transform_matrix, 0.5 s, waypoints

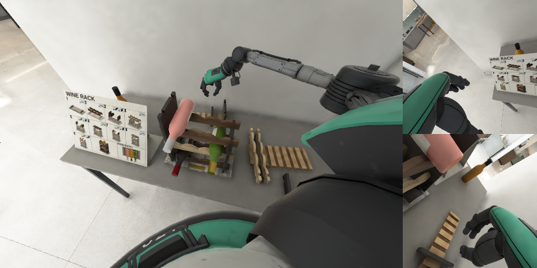R 577 -345 240, 19 -14 -97, 57 82 -1, 19, tips 15 30 125, 24 64 126, 6 64 125, -10 41 66, -21 39 60. L 484 355 567, 0 0 -100, -100 0 0, 96, tips 15 12 123, 21 -106 124, 4 -106 125, -13 -107 122, -28 -104 102. Base. Head -27 50. Camera 80 -35 656, 55 -29 -78, -45 -89 1
right matrix: -0.801 0.568 0.191 0.577 0.550 0.823 -0.141 -0.345 -0.237 -0.008 -0.971 0.240; gripper: 0.019; thumb: 0.015 0.030 0.125; index: 0.024 0.064 0.126; middle: 0.006 0.064 0.125; ring: -0.010 0.041 0.066; little: -0.021 0.039 0.060
left matrix: -0.001 -1.000 0.000 0.484 -1.000 0.001 -0.002 0.355 0.002 0.000 -1.000 0.567; gripper: 0.096; thumb: 0.015 0.012 0.123; index: 0.021 -0.106 0.124; middle: 0.004 -0.106 0.125; ring: -0.013 -0.107 0.122; little: -0.028 -0.104 0.102
base: 0.000 0.000 0.000
head: -0.470 0.873

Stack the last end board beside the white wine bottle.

right matrix: -0.827 0.516 0.224 0.584 0.500 0.857 -0.128 -0.456 -0.258 0.006 -0.966 0.124; middle: 0.007 0.064 0.126; ring: -0.010 0.041 0.067; little: -0.021 0.039 0.059
left matrix: -0.001 -1.000 -0.001 0.484 -1.000 0.001 -0.001 0.355 0.001 0.001 -1.000 0.567
head: -0.468 0.872
